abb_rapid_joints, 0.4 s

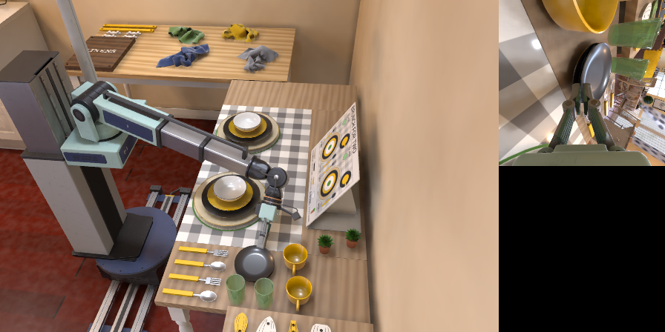R joints 17 81 149 151 -49 -81 4, 728 -389 43, -17 -73 -66, -15 -64 75, 3. Torso joints 599. Camera 855 -1214 1181, -13 72 -68, 99 14 -4
MoveAbsJ [17.3,81.3,149.2,150.6,-49.1,-81.3,4.1], vmax, fine, tool0;
g_MoveTo 3.1;
Set_torso [599.3];

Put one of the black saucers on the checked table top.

MoveAbsJ [14.6,80.3,149.4,150.8,-55.2,-83.4,7.4], vmax, fine, tool0;
g_MoveTo 0.0;
